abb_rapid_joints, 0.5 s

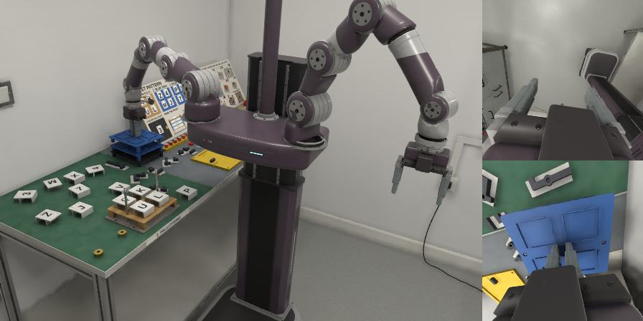R joints 112 78 -14 76 0 40 -106, -131 -665 118, 0 1 -100, -10 -100 -1, 14. L joints 72 17 12 110 0 42 -72, 172 527 324, 0 0 -100, 0 -100 0, 94. Torso joints 849. Base. Camera 1167 547 817, -80 -42 -43, -48 88 4
T_ROB_R: MoveAbsJ [111.7,77.7,-14.3,76.4,0.0,40.5,-106.1], vmax, fine, tool0;
T_ROB_R: g_MoveTo 14.2;
T_ROB_L: MoveAbsJ [71.6,16.9,11.7,109.9,0.0,41.5,-71.6], vmax, fine, tool0;
T_ROB_L: g_MoveTo 94.0;
Set_torso [849.1];
Set_base [0.0,0.0,0.0];

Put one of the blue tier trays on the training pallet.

T_ROB_R: MoveAbsJ [110.1,66.1,-13.7,87.5,0.1,40.3,-104.0], vmax, fine, tool0;
T_ROB_R: g_MoveTo 0.1;
Set_base [0.1,0.0,0.0];
